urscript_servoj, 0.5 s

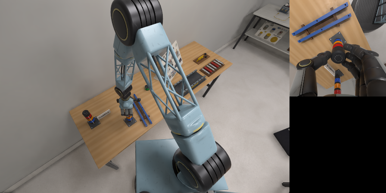R joints -30 46 5 122 -16 12 -128, 495 302 990, 0 1 -100, -100 4 0, 43, tips 0 -32 175, 30 24 176, 0 34 178, -30 24 176. Torso joints 755. Base. Camera 11 199 1894, 55 -3 -83, -6 -100 0
servoj([-0.5276, 0.8094, 0.0889, 2.1247, -0.2773, 0.2155, -2.2375])
rq_move(183)
set_thumb([0.000, -0.032, 0.175])
set_index([0.030, 0.024, 0.176])
set_middle([0.000, 0.034, 0.178])
set_ring([-0.030, 0.024, 0.176])
set_torso([0.755])
set_base([0.000, 0.000, 0.0000])

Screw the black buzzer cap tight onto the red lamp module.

servoj([-0.6917, 0.8090, -0.0889, 2.1227, 0.3070, 0.2241, -1.5778])
rq_move(207)
set_thumb([0.000, -0.023, 0.173])
set_index([0.030, 0.025, 0.177])
set_middle([0.000, 0.024, 0.177])
set_ring([-0.030, 0.025, 0.177])
set_torso([0.754])
set_base([0.000, 0.000, 0.0004])
